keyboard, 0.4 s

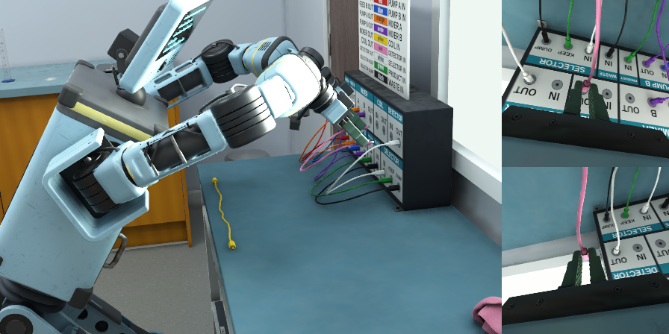R 222 474 1577, 64 76 8, -14 1 99, 13. L 246 489 1769, 63 77 9, -13 -1 99, 13. Base. Camera 1540, -2 32 95, 100 6 0

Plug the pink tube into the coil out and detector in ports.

R> x13 L> d28 f14 w5 x13
